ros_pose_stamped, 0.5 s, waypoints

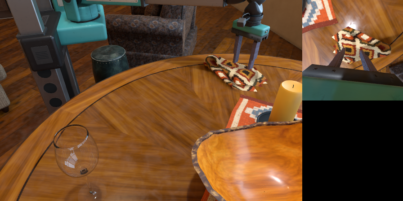R 686 -534 72, 0 0 -100, -44 90 0, 61. Camera 171 -1328 580, 12 78 -62, 98 -19 -5
pose: {position: {x: 0.6864, y: -0.5344, z: 0.0722}, orientation: {x: -0.226, y: 0.974, z: 0.000, w: 0.001}}
gripper: {position: 0.0606}

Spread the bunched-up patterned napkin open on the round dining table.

pose: {position: {x: 0.6608, y: -0.5470, z: 0.0195}, orientation: {x: -0.226, y: 0.974, z: 0.000, w: 0.001}}
